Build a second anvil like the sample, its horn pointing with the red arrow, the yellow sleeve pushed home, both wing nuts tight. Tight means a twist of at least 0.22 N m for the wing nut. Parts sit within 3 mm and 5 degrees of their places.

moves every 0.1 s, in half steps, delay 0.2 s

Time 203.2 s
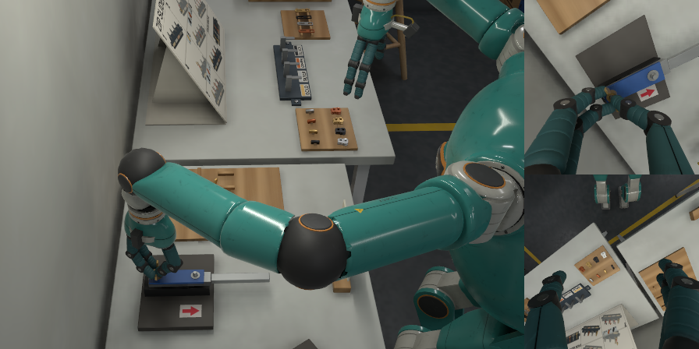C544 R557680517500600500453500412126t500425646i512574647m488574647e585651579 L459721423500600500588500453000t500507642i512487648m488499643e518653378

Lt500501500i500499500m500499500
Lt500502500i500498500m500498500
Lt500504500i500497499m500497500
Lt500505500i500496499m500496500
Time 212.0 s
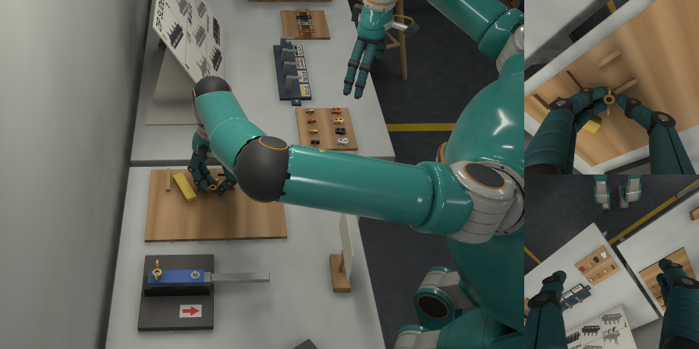C544 R557680517500600500453500412126t500425646i512574647m488574647e585651579 L481734487500600500585500447010t500514646i512487646m488487647e505657419

Lt500496498i500503499m500503499
Lt500492496i500506497m500506497
Lt500489495i500509496m500508496
hold
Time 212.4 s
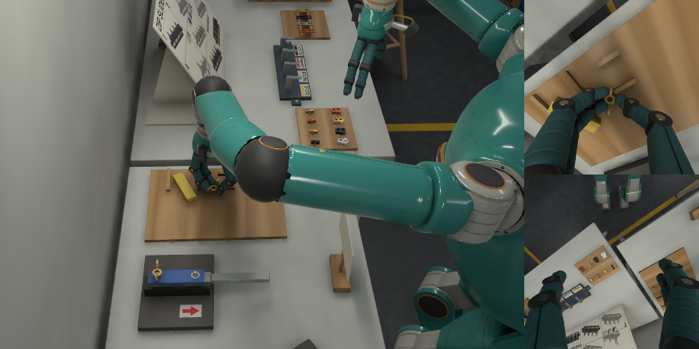C544 R557680517500600500453500412126t500425646i512574647m488574647e585651579 L481734487500600500585500447008t500513646i512488647m488488647e505657419

Li500507497
hold
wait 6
L500496500
L500490500
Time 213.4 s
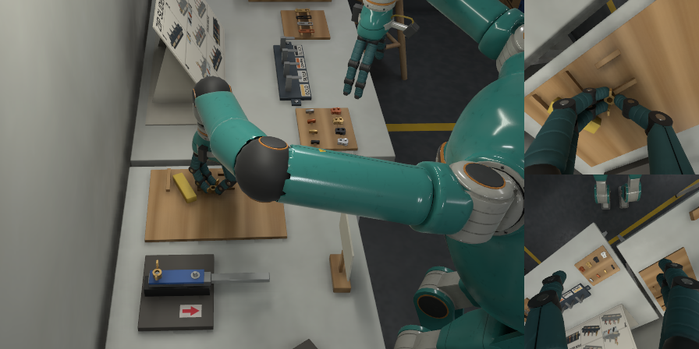C544 R557680517500600500453500412126t500425646i512574647m488574647e585651579 L481734487499600500585500447005t500512645i512490646m488489646e505657419

L500482500
L500478500
L499474497500496500500
L498470493500488500500
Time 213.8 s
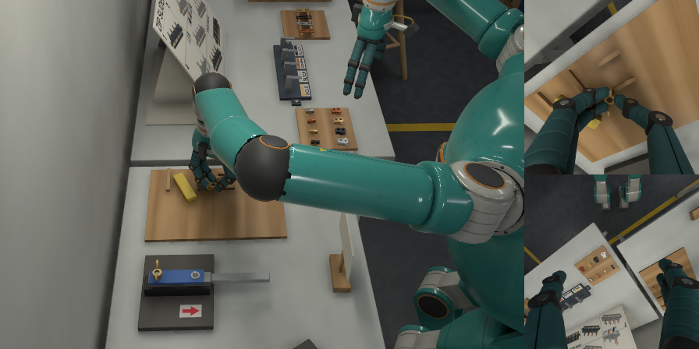C544 R557680517500600500453500412126t500425646i512574647m488574647e585651579 L481731487499600500585500447005t500512645i512490646m488489646e505655418

L499466485500478500500e506476487
L499466478500470500500
L498474474500466500500
L499482472500464500500
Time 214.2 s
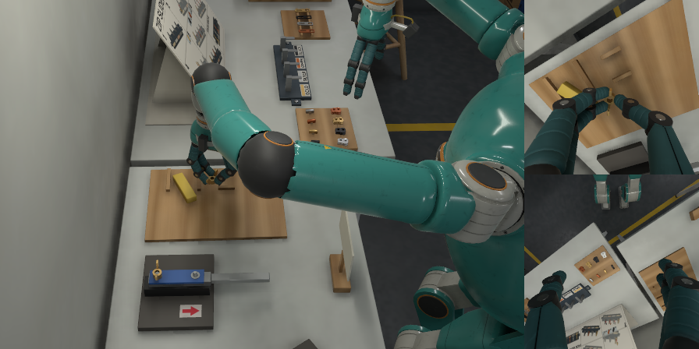C544 R557680517500600500453500412126t500425646i512574647m488574647e585651579 L481724485499600500590501457005t500512645i512490646m488489646e506652417

L499486472500462500500
L499488472500462500500
L499490472500464500500
L498490474500464500500
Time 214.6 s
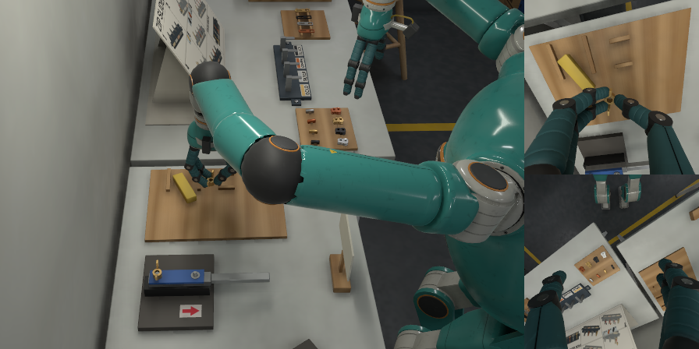C544 R557680517500600500453500412126t500425646i512574647m488574647e585651579 L480720479499600500599501484005t500512645i512490646m488489646e507649411

L498490474500462500500
L498490474500462500500e509486480
L498492474500464500500
L498494474500464500500
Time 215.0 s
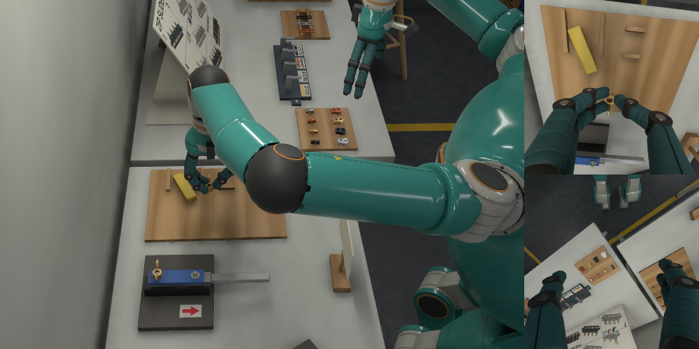C544 R557680517500600500453500412126t500425646i512574647m488574647e585651579 L480718472499600500599501517005t500512645i512490646m488489646e509647404

L498496474498464499500
L499496472498464499500
L499494472499462502500
L497494472499462502500
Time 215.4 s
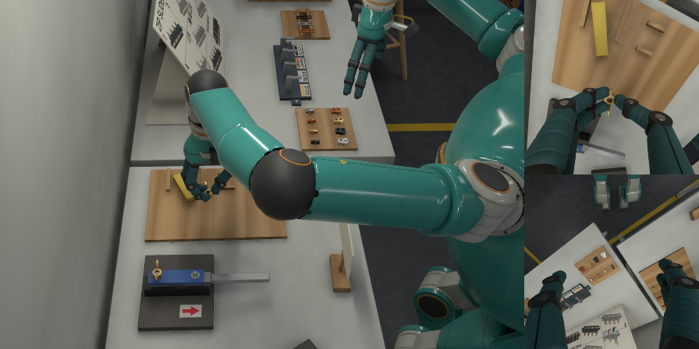C544 R557680517500600500453500412126t500425646i512574647m488574647e585651579 L480717467499600499592501540005t500512645i512490646m488489646e510646401

L497496472500464500500
L497498472500464500500
L496496473500464500500
L496496473500464500500e510490482
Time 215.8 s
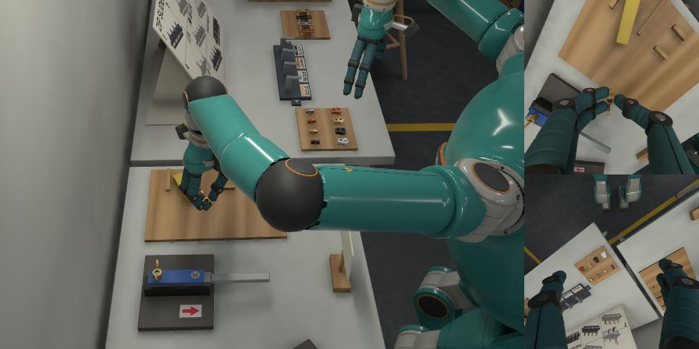C544 R557680517500600500453500412126t500425646i512574647m488574647e585651579 L479716460499600499574502567005t500512645i512490646m488489646e513646394

L496498473500462500500e509490486
L497500472498462499500e508498482
L497502472498464499500
L496500473500464500500
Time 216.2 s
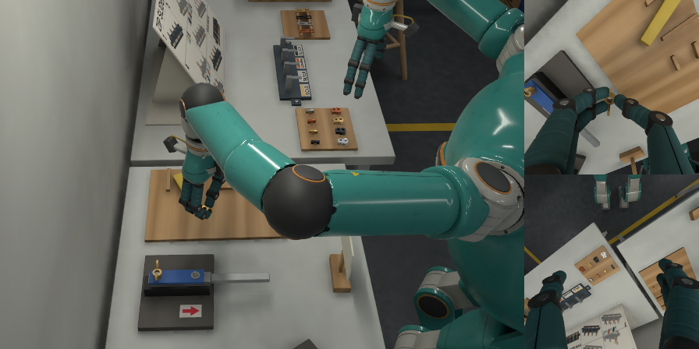C544 R557680517500600500453500412126t500425646i512574647m488574647e585651579 L478715455499600499555502584005t500512645i512490646m488489646e514645391

L496498473500462500500
L496500473499464502500
L496500473497464501500
L496500473498462499500
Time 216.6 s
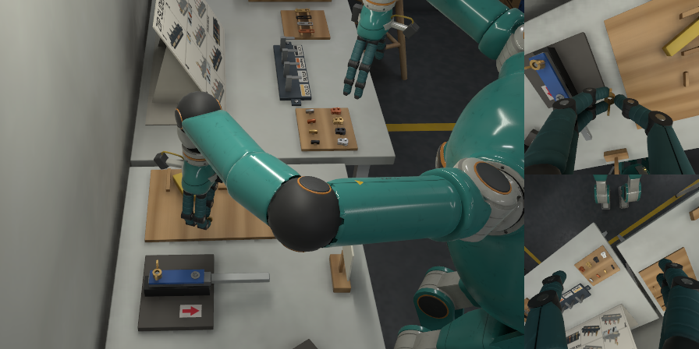C544 R557680517500600500453500412126t500425646i512574647m488574647e585651579 L478715448499600498525502597005t500512645i512490646m488489646e517646386

L496500473500462500500
L498502474500464500500
L498500474500464500500
L497500472500464500500
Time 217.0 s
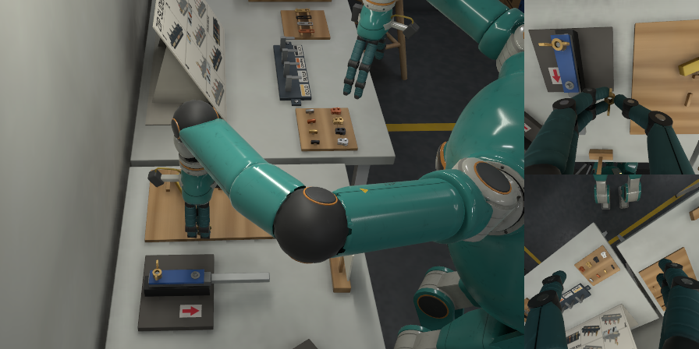C544 R557680517500600500453500412126t500425646i512574647m488574647e585651579 L477715442500600497497503600005t500512645i512490646m488489646e518646382

L496500469498464499500
L497500467498462499500
L495500466500462500500e512498483
L494500462500464500500
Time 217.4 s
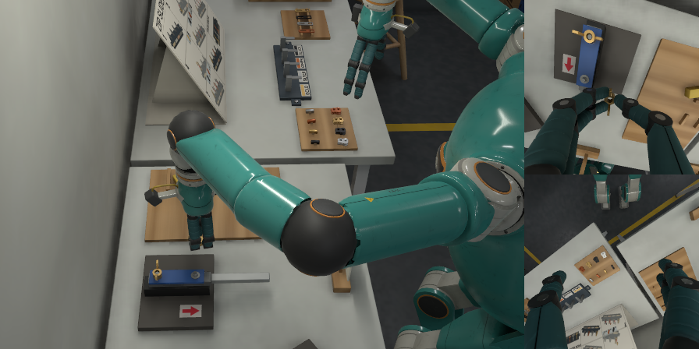C544 R557680517500600500453500412126t500425646i512574647m488574647e585651579 L476715435501600497468503595005t500512645i512490646m488489646e521647378

L494506462500470500500
L495516465500476500500
L496516473500484500500
L498512482500490500500
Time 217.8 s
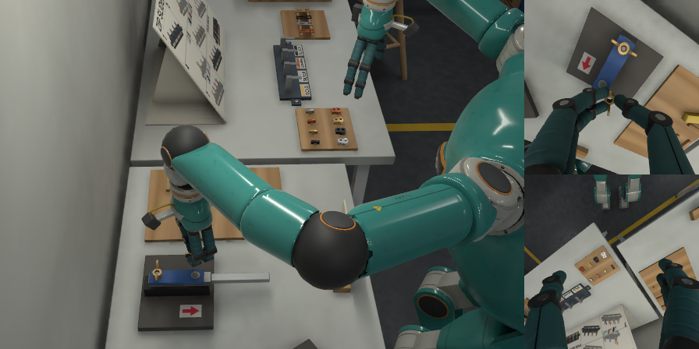C544 R557680517500600500453500412126t500425646i512574647m488574647e585651579 L475717427502600498447503585005t500512645i512490646m488489646e524648373

L499508491
hold
L500504500
hold
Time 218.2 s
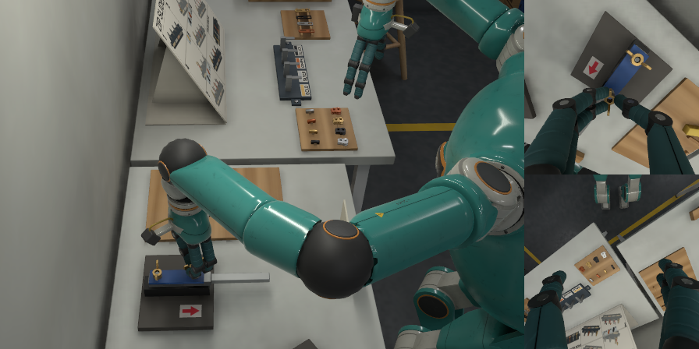C544 R557680517500600500453500412126t500425646i512574647m488574647e585651579 L475719424502600498443503582005t500512645i512490646m488489646e524649372

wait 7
L500502500
L500504500
L503504499
L503504499
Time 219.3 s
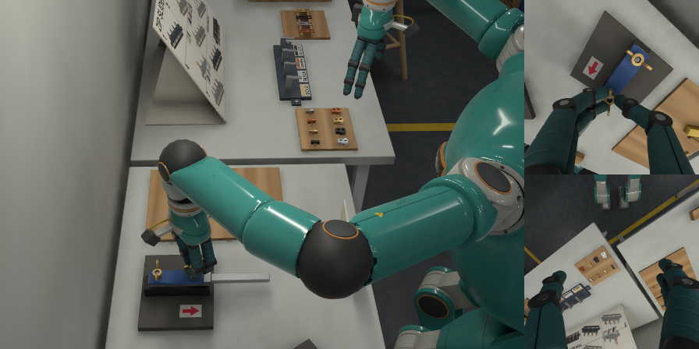C544 R557680517500600500453500412126t500425646i512574647m488574647e585651579 L475719424502600498443503582005t500512645i512490646m488489646e524649372

Lm500508497
hold
hold
hold
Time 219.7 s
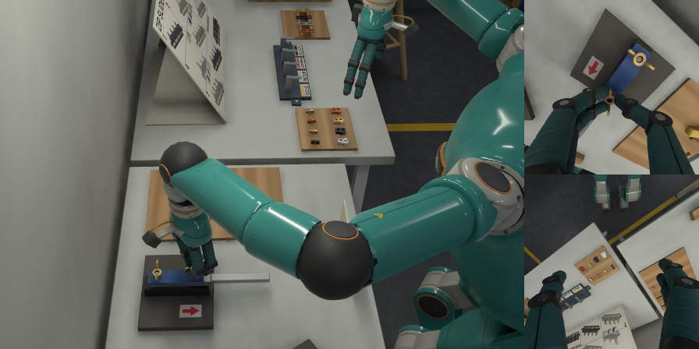C544 R557680517500600500453500412126t500425646i512574647m488574647e585651579 L475720424502600498443503582005t500512645i512490646m488489646e524649372

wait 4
L498502499
hold
L500502500
L500504500
L500504500
L500502500
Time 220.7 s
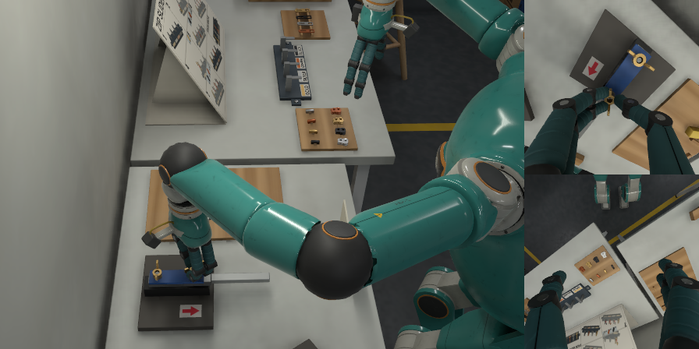C544 R557680517500600500453500412126t500425646i512574647m488574647e585651579 L475721424502600498443503582005t500512645i512490646m488489646e524649372

L500504500
hold
hold
hold
L500504500
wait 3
L500504500500516500500
L500504500500532500500
L500504500500536500500
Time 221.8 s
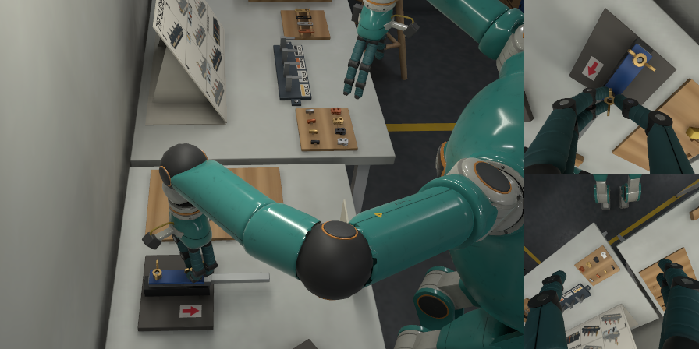C544 R557680517500600500453500412126t500425646i512574647m488574647e585651579 L475721424502600498447503585005t500512645i512489646m488489646e524650372

L500504500500538500500
L500502500500538500500
L500502500500538500500
L500502500500538500500
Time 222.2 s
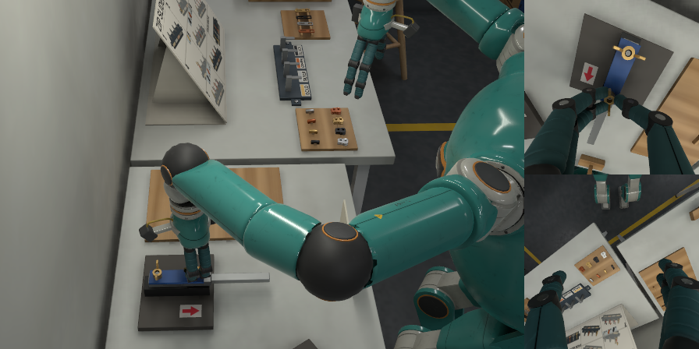C544 R557680517500600500453500412126t500425646i512574647m488574647e585651579 L475721424501600497470503595005t500512645i512489646m488489646e524650372

L499502502500538500500
L499504502500538500500
L500502500500538500500e502494501
L500502500500538500500
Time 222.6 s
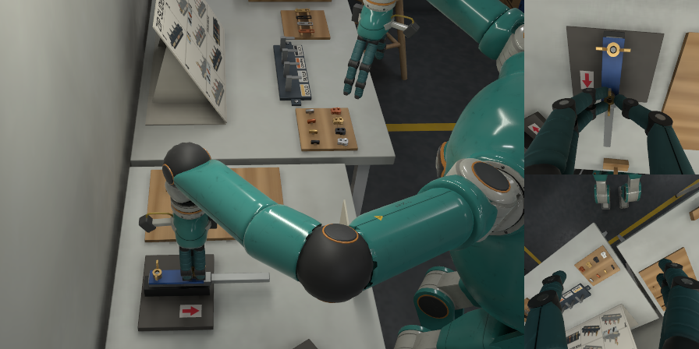C544 R557680517500600500453500412126t500425646i512574647m488574647e585651579 L475721425500600497501503600005t500512645i512489646m488489646e524650371

L500502500500538500500
L500502500500538500500
L500502500500538500500
L500502500500538500500
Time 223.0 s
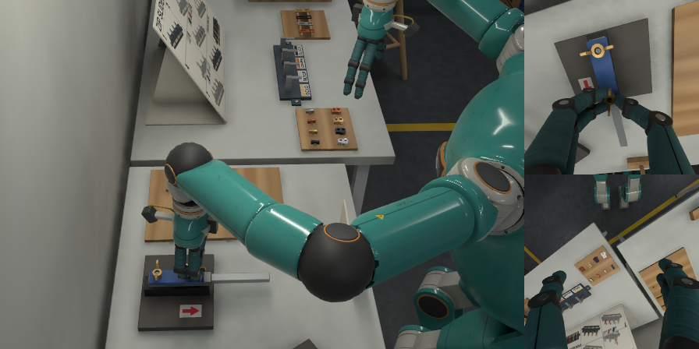C544 R557680517500600500453500412126t500425646i512574647m488574647e585651579 L476721425499600497530503595005t500512645i512489646m488489646e525650371

L500502500500538500500
L500502500500538500500
L500502500500538500500
L500502500500538500500
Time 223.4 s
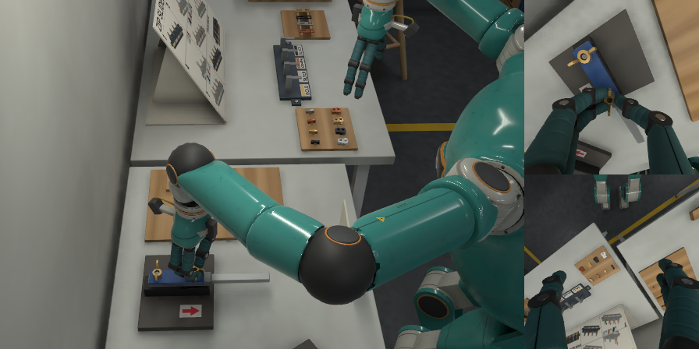C544 R557680517500600500453500412126t500425646i512574647m488574647e585651579 L476721424498600497556503583005t500512645i512489646m488489646e525650370

L500502500500538500500
L500502500500538500500
L500502500500536500500
L500502500500536500500
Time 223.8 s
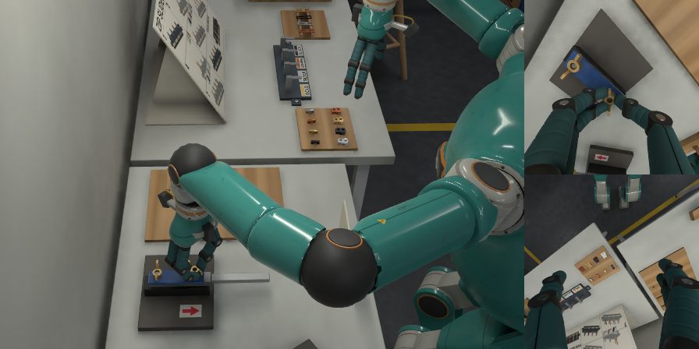C544 R557680517500600500453500412126t500425646i512574647m488574647e585651579 L476721424498600497575504566005t500512645i512489646m488489646e525651370

L500502500500538500500
L500502500500538500500
L500502500500538500500
L500502500500538500500e502494501
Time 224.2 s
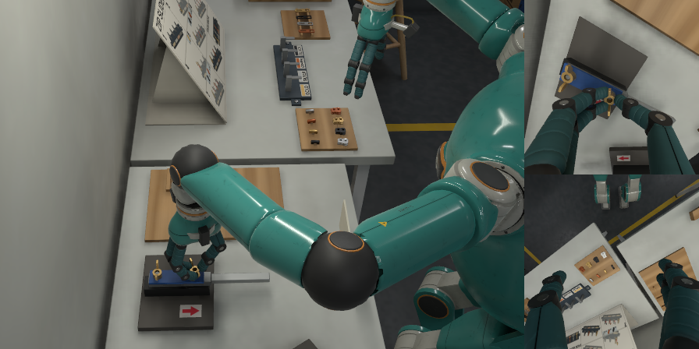C544 R557680517500600500453500412126t500425646i512574647m488574647e585651579 L476721424497600498591504542005t500512645i512489646m488489646e526651369

L500502500500538500500
L500502500501536498500
L498502499501536498500
L498502499500538500500
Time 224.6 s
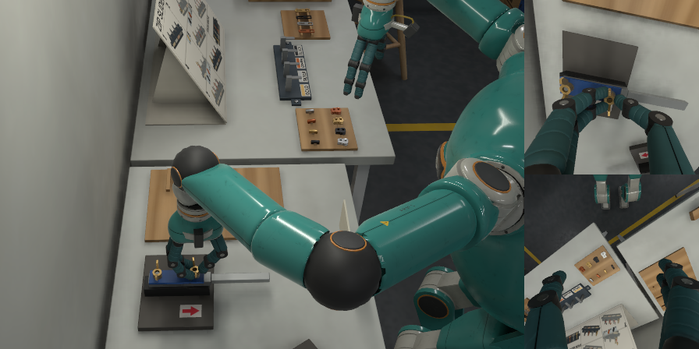C544 R557680517500600500453500412126t500425646i512574647m488574647e585651579 L476721424497600499599503511005t500512645i512489646m488489646e526651369

L500502500500538500500
L500502500500538500500
L500502500500538500500
L500502500500536500500
